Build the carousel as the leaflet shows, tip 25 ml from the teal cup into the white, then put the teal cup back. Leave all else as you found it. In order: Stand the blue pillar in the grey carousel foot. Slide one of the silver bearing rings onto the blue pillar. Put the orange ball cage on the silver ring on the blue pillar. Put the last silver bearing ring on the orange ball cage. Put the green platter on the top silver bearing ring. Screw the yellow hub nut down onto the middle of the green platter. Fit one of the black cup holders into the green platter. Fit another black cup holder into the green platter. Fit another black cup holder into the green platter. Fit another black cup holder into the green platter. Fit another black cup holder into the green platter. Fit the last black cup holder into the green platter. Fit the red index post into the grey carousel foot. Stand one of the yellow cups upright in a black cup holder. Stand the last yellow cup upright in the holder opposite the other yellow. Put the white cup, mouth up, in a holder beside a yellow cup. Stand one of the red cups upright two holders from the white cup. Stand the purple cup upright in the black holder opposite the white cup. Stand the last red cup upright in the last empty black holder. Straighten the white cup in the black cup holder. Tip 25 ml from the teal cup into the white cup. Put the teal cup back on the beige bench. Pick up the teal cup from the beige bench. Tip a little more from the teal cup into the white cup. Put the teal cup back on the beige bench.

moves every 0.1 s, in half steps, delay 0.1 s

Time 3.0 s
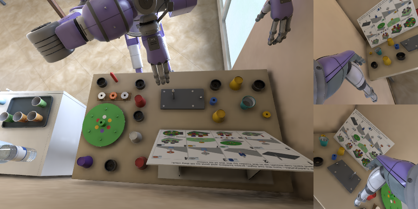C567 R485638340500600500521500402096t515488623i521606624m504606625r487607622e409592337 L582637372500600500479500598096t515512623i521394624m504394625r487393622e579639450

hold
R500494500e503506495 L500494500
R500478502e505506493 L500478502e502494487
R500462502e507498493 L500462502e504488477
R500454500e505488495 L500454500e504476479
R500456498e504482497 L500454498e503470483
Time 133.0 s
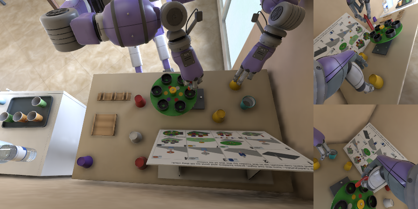C567 R514637323500600501536501407006t515535624i524556625m505556625r490543556e425584339 L563659340500600500561500579060t515491624i524416626m506415625r490460566e583611431

R553564512498524500500e576574502
R526574507498514498500e543582492
R507574503e514570487
R500566502500502500500e502560489
R500554502500500500500e500554492
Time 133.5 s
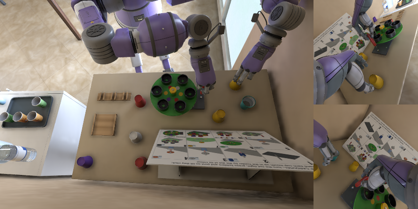C567 R524653325500600500521500402006t515535624i524556625m505556625r490543556e443600340 L563659340500600500561500579060t515491624i524416626m506415625r490460566e583611431

R500532502t499516494e501534496
Re500514498
R498502498
hold
hold
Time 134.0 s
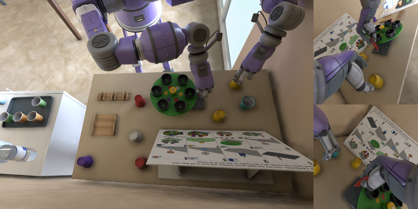C567 R523659325500600500521500402006t515535624i524556625m505557625r490543556e443608339 L563659340500600500561500579060t515491624i524416626m506415625r490460566e583611431

hold
R500514502496500499500
R500528502494500499500
R500528502e504532499
R500522502e498532498
R500522500
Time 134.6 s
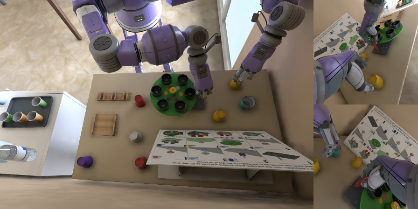C567 R524664326500600497521497402006t515535624i524556625m505557625r490543556e443613338 L563659340500600500561500579060t515491624i524416626m506415625r490460566e583611431

R500522500
R500522500
R498528500
R498528500
R498522500t502517494m500491496
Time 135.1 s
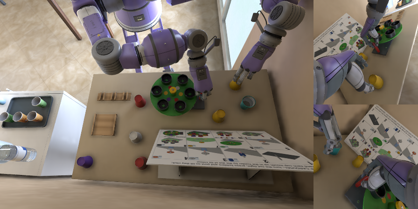C567 R524667325501600496521496402006t515534624i524555625m505556625r490543556e443615338 L563659341500600500561500579060t515491624i524416626m506415625r490460566e583611431

R498506500
R498496500
R498490500
R500488500
R500488500
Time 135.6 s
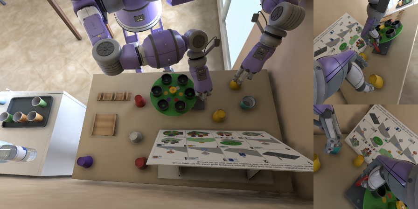C567 R524667326500600497521497402007t515535624i524556625m505556625r490543556e443615338 L563659340500600500561500579060t515491624i524416626m506415625r490460566e583611431

hold
hold
Rt501513496i498494498m500493497 L500522500t500497500i500502500m500503500
R498490498500502500500t500504499i499498499m500497499 L500544502500502500500t500495500i500504500m500505500
R498490498500504500500t500499500i500501500m500500499 L498552502t500495500m500505500
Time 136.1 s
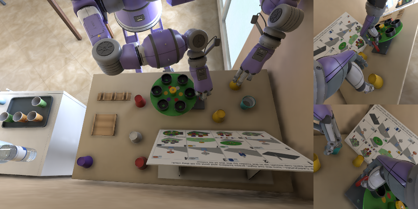C567 R524666326500600497521497402008t515534624i524557625m505557626r490543556e443615338 L564664340500600500562500579056t515489624i524418626m506418625r490460566e583611431

Rt500499500m500501500 L498548500t500496500i500504500m500505500
R500500502500502500500t500499500i500502500m500503500 L498538500t500496500i500505500m500505500
R500500502t500499500i500502500m500503500 L500528500t500496500i500506500m500505500
R500482500500498500500t500495500i500507500m500507500r500499502 L500516500t500496500i500506500m500505500
R500464500500496500500t500493500i500508500m500509500r500499505 Lt500496500i500507500m500505500
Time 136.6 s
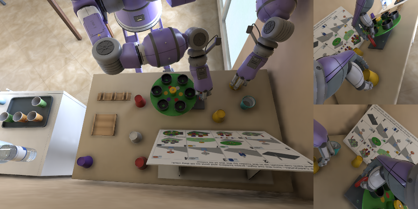C567 R524665326500600497519497402014t515531624i524560626m505560625r490543556e444614339 L563673340500600500562500578043t515483624i524425626m506425625r490460566e583612430

R500458500t500496500m501507500r500497506 L500500500t500496500i500507500m500505500
R500464500t500498500i500503500r500498506 Lt500496500i500507500m500505500
R500480500r500499505 Lt500495500i500507500m500505500
R500494500 Lt500499500i499503500m500501500
Rr500500502 Lt500497499i499502499r500500499
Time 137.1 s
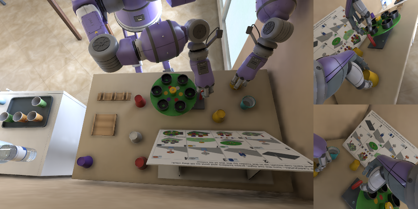C567 R524656326500600497520497402027t515526624i524567626m506568625r490540565e443610338 L563673340500600500562500578032t515480625i524433626m506432626r490460566e583612430

Lm500500499r500500498
hold
hold
R489486496509504492500t500498500i500503500m500502500e480490492 L500480500502498500500
R476472492517510484500t500492500i500509500m500508500e456476484 L498460498504496501500
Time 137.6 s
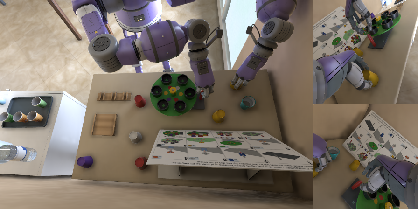C567 R523656326501600498520498402027t515526624i524568626m506568625r490540566e443610338 L563673340500600500562500578032t515480624i524433626m506431625r490460564e583612430

R461466485528516476500t500487500i500513500m500513500e437482477 L484446493511488502500
R454468482536520467500t500484500i500516500m500516500e416502473 L471442485521478502500
R452476483538522462500 L457446480529468505500e497470450
R456482482537522460500 L450450475534462506500e492466436
R459486485537522458500e414558488 L450456475536460509500e488462435
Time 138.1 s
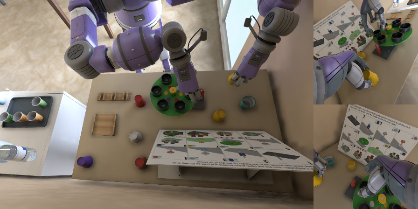C567 R513648322534591525505525403064t515508624i524587626m506586625r490540566e421612332 L555657337494598520543485589032t515479624i524433626m506431625r490460564e582606421

R461488487535522457500e418568495 L455462476537458513500e482456438
R461492489532524455500 L459470479536456518500e481462445
R463490489530524456500 L464474480534456520500e483474454
R464492491528522454500 L468478482531458523500
R464494491526522452500 L468480484529456525500
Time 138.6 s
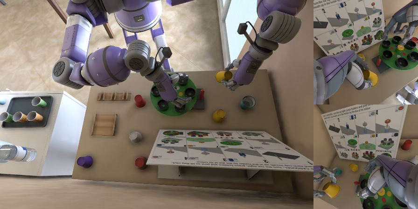C567 R505644320569563536501549413065t515507624i524587626m506587625r490540566e403625332 L544649333470586541514461591032t515479624i524433626m506431625r490460564e578598409

R462492491523522451500 L469482486527456525500
R459490489521522449500 L471482487526458530500
R453488489519522450500 L471484487524458532500
R451488489515520452500e426546551 L470484490522456532500
R455488490511516461500 L468484490519456533500
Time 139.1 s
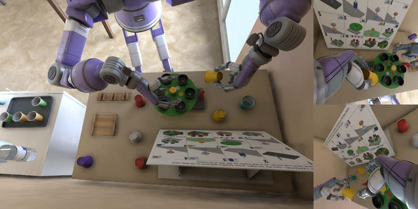C567 R494639316596513526512563423065t515507624i524587626m506587625r490540566e378645344 L533643329429559538491439578032t515479624i524433626m506431625r490460564e577597404

R466490492507512474500 L468484490515458536500
R483494495506506487500 L463486489511458539500
L459486489509456539500
L453484489505456538500
L444482486503458538500
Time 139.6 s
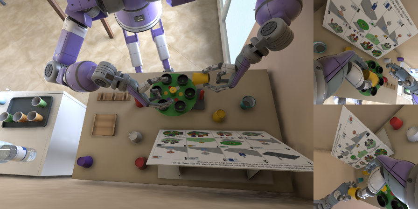C567 R489637315598500521516565425065t515507624i524587626m506587625r490540566e372647349 L523638325406530513486427567032t515479624i524433626m506431625r490460564e579600409

L435484482501460536500
L433492480498464531500
L446506486497472525500
L466518492497482517500
L487516496498490509500
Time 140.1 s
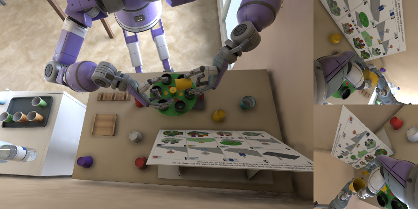C567 R489637315598500521516565425065t515507624i524587626m506587625r490540566e372647349 L508635320402502482487424563032t515479624i524433626m506431625r490460564e580603413

L496506499
hold
hold
hold
R514498510498502502500t500506500i500496500m500495500
R529494515496504503500
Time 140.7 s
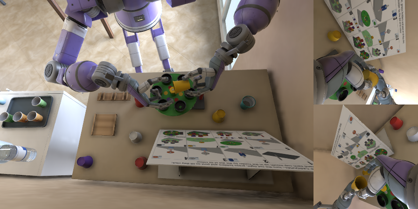C567 R489637315598500521516565425065t515507624i524587626m506587625r490540566e372647349 L507637319402500480487424563032t515479624i524433626m506431625r490460564e580604412

R533496514498504502500t500505500i500496500m500495500
R528500507t500504500i500496500m500495500
R515500503t500504500i500495500m500495500
Rt500504500i500495500m500495500
R500500500t500504500i500495500m500495500
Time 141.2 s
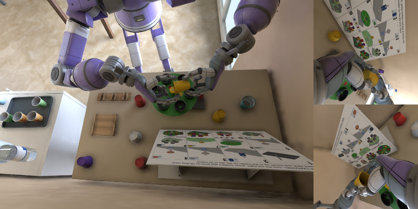C567 R496636318598502518513564424048t515515624i524579626m506578625r490540566e379649346 L507637319402500480487424563032t515479624i524433626m506431625r490460564e580604412

Rt500504500i500494500m500495500
Rt500504500i500494500m500495500
Rt500504500i500494500m500498500
Rt500501500i500499500 Lt500499500r500500499
Rt500502499i500499499r500500499 Li500501500r500500499
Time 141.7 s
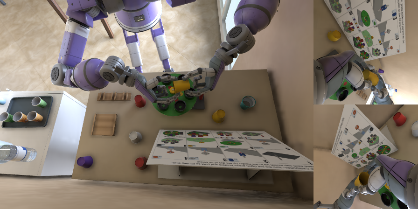C567 R496636318598502518513564424039t515519625i524572626m506573626r490540566e379649346 L507636319402500480487424563031t515479624i524434626m506431625r490460564e580604412

R500500500502500500500 Lt500501500i500499500m500499500r500500501
Rr500500498 L500502500498500500500t500501500i500498500m500498500r500500501
R500500500502500502500t500502500 Lt500502500i500497500m500497500
R500500500502500502500 L500500500498500498500t500503500i500497500m500497500
R498500500 L504500501t500506500i500493500m500494500
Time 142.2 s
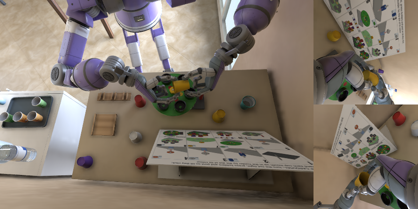C567 R496636318598503518512565425039t515518624i524573625m506573626r490540564e379649346 L507637319402500480487424564036t515481624i524431626m506429625r490460564e580604412

R485500497497498505500 L523500504500500500500t500511500i500486500m500489500r500500501
R475502495492494512500 L546502506504502499500i500486500m500489500
R490506500489486529500 L561508501506512487500t500505500r500500501
R513512506488478543500 L564512492505524473500t500501500r500500501
R528510507485476550500 L552516482503534463500
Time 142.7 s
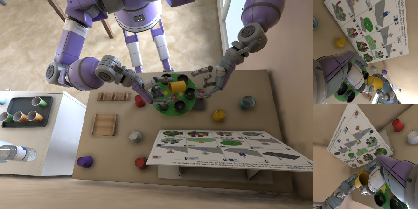C567 R493638318595518525508562422039t515518624i524573625m506573626r490540564e377645345 L517638320401507485485424563061t515492624i524415626m506416625r490460565e581606415

R528506507483476552500e561432456 L536518477502540457500
R524504508481476550500e564430461 L524516477499540453500e475474432
R523504506479476549500e569436469 L518514478495540454500
R524504508474474548500e570438474 L517514481491540455500
R526502507472474546500 L515512481487540454500
